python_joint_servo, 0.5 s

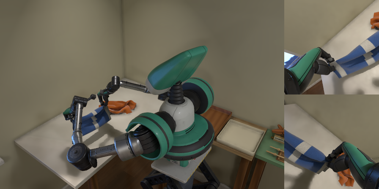R joints 63 24 -51 91 31 -87 46, 599 -78 178, 0 -1 -100, 100 0 0, 3, tips 16 32 125, 25 48 125, 5 51 125, -10 43 56, -22 42 50. L joints 67 39 -56 95 44 -78 42, 599 155 183, 0 0 -100, -100 6 0, 3, tips 15 -37 126, 23 -55 126, 7 -55 125, -10 -43 56, -22 -41 51. Torso joints 276. Base. Camera -424 848 1072, 52 -68 -51, -79 -61 0
right.servo_j([1.103, 0.416, -0.897, 1.591, 0.538, -1.515, 0.802])
right.gripper.move(0.003)
right.move_thumb(0.016, 0.032, 0.125)
right.move_index(0.025, 0.048, 0.125)
right.move_middle(0.005, 0.051, 0.125)
right.move_ring(-0.010, 0.043, 0.056)
right.move_little(-0.022, 0.042, 0.050)
left.servo_j([1.166, 0.687, -0.969, 1.662, 0.776, -1.366, 0.725])
left.gripper.move(0.003)
left.move_thumb(0.015, -0.037, 0.126)
left.move_index(0.023, -0.055, 0.126)
left.move_middle(0.007, -0.055, 0.125)
left.move_ring(-0.010, -0.043, 0.056)
left.move_little(-0.022, -0.041, 0.051)
torso.move(0.276)
base.move(0.000, 0.000, 0.000)

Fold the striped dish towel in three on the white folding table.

right.servo_j([1.102, 0.418, -0.895, 1.602, 0.539, -1.524, 0.806])
right.gripper.move(0.000)
right.move_thumb(0.017, 0.053, 0.118)
right.move_index(0.021, 0.040, 0.122)
right.move_middle(0.005, 0.043, 0.121)
right.move_ring(-0.011, 0.043, 0.056)
right.move_little(-0.021, 0.042, 0.050)
left.servo_j([1.167, 0.690, -0.967, 1.671, 0.778, -1.374, 0.729])
left.gripper.move(0.000)
left.move_thumb(0.017, -0.060, 0.117)
left.move_index(0.021, -0.043, 0.122)
left.move_middle(0.006, -0.046, 0.121)
left.move_ring(-0.010, -0.044, 0.055)
left.move_little(-0.021, -0.041, 0.051)
